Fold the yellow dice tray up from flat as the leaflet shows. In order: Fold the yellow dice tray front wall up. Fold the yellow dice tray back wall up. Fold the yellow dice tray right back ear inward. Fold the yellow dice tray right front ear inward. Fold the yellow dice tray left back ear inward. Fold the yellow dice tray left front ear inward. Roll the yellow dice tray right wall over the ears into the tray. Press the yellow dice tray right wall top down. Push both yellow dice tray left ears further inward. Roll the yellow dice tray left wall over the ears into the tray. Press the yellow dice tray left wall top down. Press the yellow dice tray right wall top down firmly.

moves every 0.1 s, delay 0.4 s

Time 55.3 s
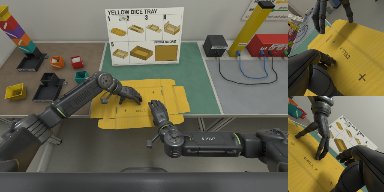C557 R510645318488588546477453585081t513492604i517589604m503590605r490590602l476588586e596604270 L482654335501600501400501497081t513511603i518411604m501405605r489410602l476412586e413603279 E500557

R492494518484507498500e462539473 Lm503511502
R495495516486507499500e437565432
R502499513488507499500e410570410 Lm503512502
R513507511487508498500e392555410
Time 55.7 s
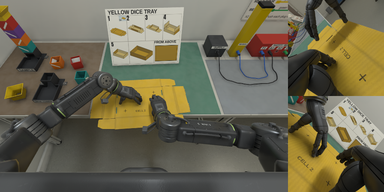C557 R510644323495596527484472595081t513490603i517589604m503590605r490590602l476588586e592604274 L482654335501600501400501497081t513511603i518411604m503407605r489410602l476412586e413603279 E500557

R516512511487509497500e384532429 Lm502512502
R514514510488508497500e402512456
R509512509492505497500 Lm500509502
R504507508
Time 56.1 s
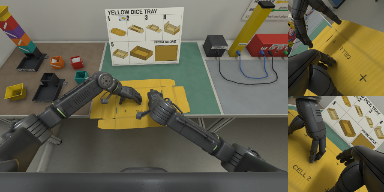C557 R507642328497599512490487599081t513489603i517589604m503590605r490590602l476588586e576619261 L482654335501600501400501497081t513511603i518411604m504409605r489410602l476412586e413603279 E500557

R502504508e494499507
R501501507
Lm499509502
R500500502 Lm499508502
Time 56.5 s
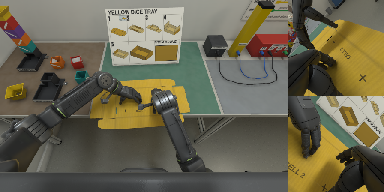C557 R511645331498600501497499600081t513490603i517589604m503590605r490590602l476588586e547627244 L482654335501600501400501497081t513511603i518411604m505411605r489410602l476412586e413603280 E500557

hold
hold
Lm499508502
hold
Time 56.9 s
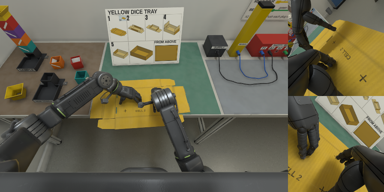C557 R512646333500600500497500600081t513490603i517589604m503590605r490590602l476588586e545626246 L482654335502600501400502498081t513511603i518411604m505411605r489410602l476412586e413603279 E500557

Lm498507502
hold
R500500501
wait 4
Rt504502501i501502499
Rt528520501i501510496m500506499r500503499 Lm498506501
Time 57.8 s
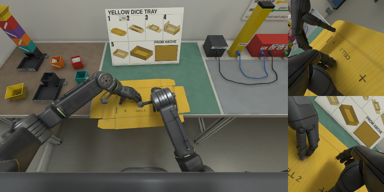C557 R512646334500600500498500600081t513490603i517589604m503590605r490590602l476588586e545626247 L482654335502600501400502498081t513511603i518411604m504411605r489410602l476412586e413603280 E500557

Rt547546491i503522487m500521495r499510496l498503498
Rt545568474i504526481m500532487r497520490l495506496
Rt514575461m500530483r497523487l492511491
Rt489556467r497520485l492513488
Rm500508492r498512489l495508492
Rt491511493i501504496l497504495
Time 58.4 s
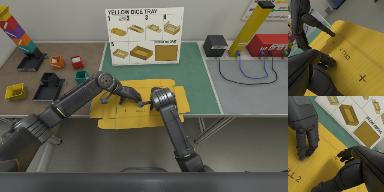C557 R512646334500600500498500600079t540507604i519600599m503598604r489593601l476588586e545626247 L482654335502600501400502498081t513511603i518411604m504411605r489410602l476412586e413603280 E500557

Rt495504497i501504496r499503497l499502498
R502500496501499500500t495503499l499502497e509501498 Lm498505502
R504500489503496501500t496502500i500500499e523502494
R508502479505492501500t498501500i500500499
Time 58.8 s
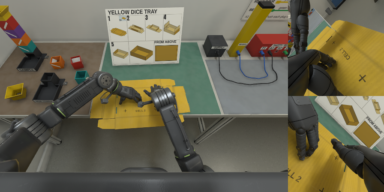C557 R512646334500600500498500600027t553582565i522616587m503627587r486619585l468601575e545626247 L482654335501600501400501498081t513511603i518411604m504411605r489410602l476412586e413603280 E500557

R513503468508488502500i500502498e548502470
R517504460510485502500e558498461 Lm497506502
R519503455511483502500
R519504454511482503500i500501499
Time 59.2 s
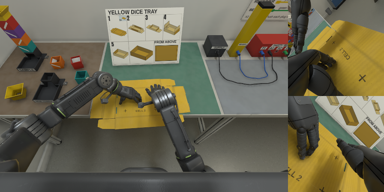C557 R512646334500600500497500600025t548586563i523619583m503628586r485622582l466602573e547627246 L482654335502600501400502498081t513511603i518411604m504411605r489410602l476412586e413603280 E500557

R516505455511482503500i500501498 Lm498505501
R512508457511482504500
R507512461510482505500 Lm498504501
R503515463510482506500i500501499
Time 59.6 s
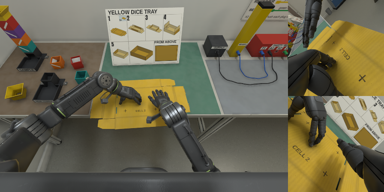C557 R516647323498599511482489598025t547587563i523621581m503628586r485622582l466603572e563627235 L482654335502600501400502498081t513511603i518411604m503411606r489410602l476412586e413603280 E500557

R500517465510482507500
R499518466510482507500
R500519467510483507500i500501498
R500519467509483507500 Lm498503501
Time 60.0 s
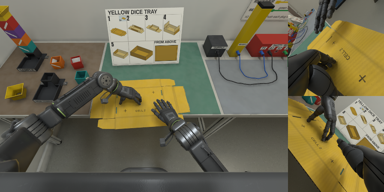C557 R520649310491597522465476590025t547587563i522620582m503628586r485622582l466603571e580621221 L482654335502600501400502498081t513511603i518411604m503411605r489410602l476412586e413603280 E500557

R500519467509482507500
R499521469509483506500i500501499
R499526472509486506500i500501499
R499534477507490505500
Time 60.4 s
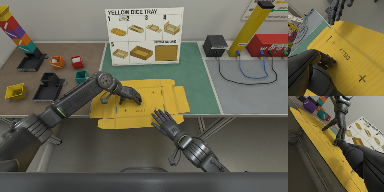C557 R520654299479593530450464579025t547587563i522621581m503628586r485622582l466603571e592613214 L482654335501600501400501498081t513511603i518411604m503411605r489410602l476412586e413603280 E500557

R499544483506494505500i500502498
R499544496504497504500
R498535513 Lm499502502
R498522526501500502500
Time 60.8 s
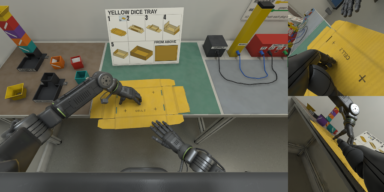C557 R519661290468588535440453564025t547587563i522620582m503628586r485622582l466603571e599607212 L482654335501600501400501498081t513511603i518411604m503411605r489410602l476412586e413603280 E500557

R498512531
R499505526
R499502516
Lm498502501
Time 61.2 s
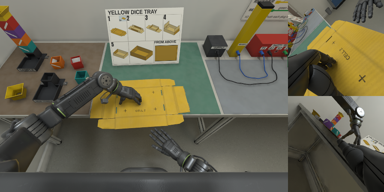C557 R519673287461584538439446558025t547587563i522621581m503628586r485622582l466603571e595610214 L482654335501600501400501498081t513511603i518411604m503411605r489410602l476412586e413603280 E500557

hold
hold
hold
R499495500
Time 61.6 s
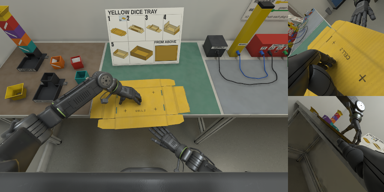C557 R518676295461584538440445558025t547587563i522621581m503628586r485622582l466603571e594613221 L482654335501600501400502498081t513511603i518411604m504411606r489410602l476412586e413603280 E500557

R498491500500500499500
R498488500
R499488500
R500488500m501501500 Lm498501500
R500488500m501501499
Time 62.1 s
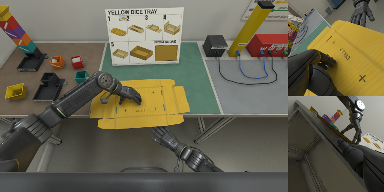C557 R518676296461584538440445558025t547587563i522621581m503628586r485622582l466603571e594614221 L482654335501600501400502498081t513511603i518411604m503411606r489410602l476412586e413603280 E500557

R499488500m501502498
R499488500m500502498r501501498
R499488499m500502497
R500487500500500499500r502502497
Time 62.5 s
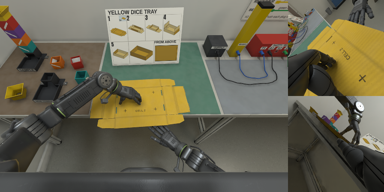C557 R518673296462584538440446559025t547587563i522621581m503627587r485621583l466603571e595613221 L482654335501600501400501498081t513511603i518411604m503411605r489410602l476412586e413603280 E500557

R500486501498501497500m500501499r502505495 Lm498501502
R500486501498501496500m500502497r502506494
R500489501498501497500r502506493
Rm500503496r502505494
